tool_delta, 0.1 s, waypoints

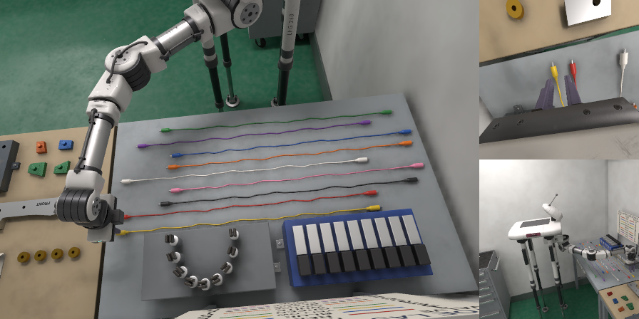R -391 758 131, -13 99 -1, -10 0 100, 22. Base. Camera 824, -6 92 39, 100 6 0

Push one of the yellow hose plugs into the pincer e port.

R507495511500501502500 B500500500
